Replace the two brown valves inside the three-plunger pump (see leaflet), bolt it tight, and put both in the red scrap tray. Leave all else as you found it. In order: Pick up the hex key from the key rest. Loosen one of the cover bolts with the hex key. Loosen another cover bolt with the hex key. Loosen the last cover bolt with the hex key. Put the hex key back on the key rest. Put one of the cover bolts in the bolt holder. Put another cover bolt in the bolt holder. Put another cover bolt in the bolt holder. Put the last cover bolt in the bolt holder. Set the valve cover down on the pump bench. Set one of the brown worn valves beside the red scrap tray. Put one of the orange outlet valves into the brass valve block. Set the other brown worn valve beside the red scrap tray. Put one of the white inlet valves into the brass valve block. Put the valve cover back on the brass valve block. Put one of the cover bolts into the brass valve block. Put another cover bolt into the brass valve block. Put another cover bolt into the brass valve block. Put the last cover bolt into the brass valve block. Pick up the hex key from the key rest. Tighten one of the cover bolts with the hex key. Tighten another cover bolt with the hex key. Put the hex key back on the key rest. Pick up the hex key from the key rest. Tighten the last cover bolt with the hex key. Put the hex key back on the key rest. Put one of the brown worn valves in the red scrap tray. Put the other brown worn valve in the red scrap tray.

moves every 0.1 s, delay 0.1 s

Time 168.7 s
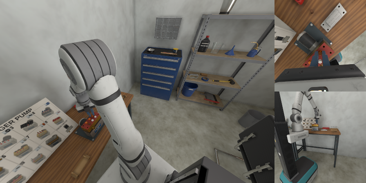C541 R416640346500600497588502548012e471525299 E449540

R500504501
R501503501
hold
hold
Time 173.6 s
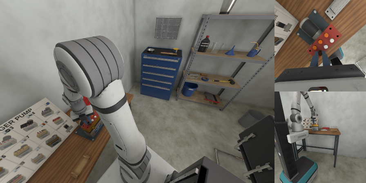C541 R417636330499600498588502548012e478522289 E449540

R495476520
R491481536
R487493551
R484507560
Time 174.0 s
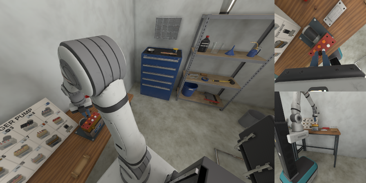C541 R414629343499600497588502548012e475523294 E449540

R481517563
R480523562
R479525561
R481526560
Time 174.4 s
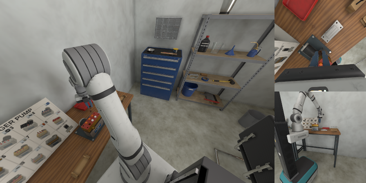C541 R406637368500600497588502548012e462532312 E449540

R483527557
R484531555
R483534555
R484538551
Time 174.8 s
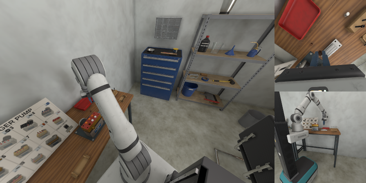C541 R399651393500600497588501548012e452546329 E449540

R486540544
R490538532
R494532519
R497523508
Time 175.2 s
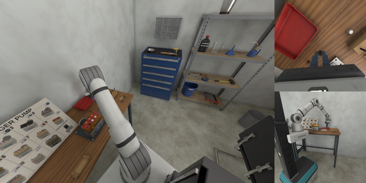C541 R396664404500600497588501548012e446561341 E449540

R498514502
R499509500
R499507500
R500505500
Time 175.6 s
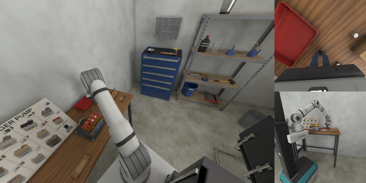C541 R395669405500600498588501548012e445564343 E449540

R500503500
R501502500
hold
hold
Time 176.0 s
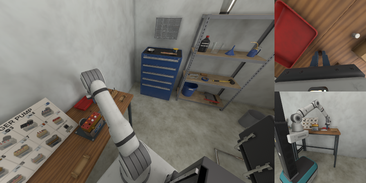C541 R395670405500600498588501548012e445564343 E449540

hold
R500500499
R500501499
hold
R500501500
hold
hold
R500501500500500500518
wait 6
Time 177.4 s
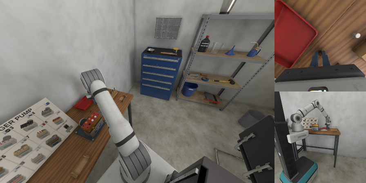C541 R395670405500600498588501548012e445564343 E449540

hold
hold
R500499500
R500493500
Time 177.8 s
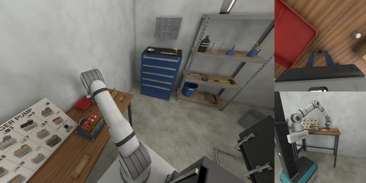C541 R395670405500600498588501548030e445564343 E449540

R499482500
R504473507
R513469519
R525474533
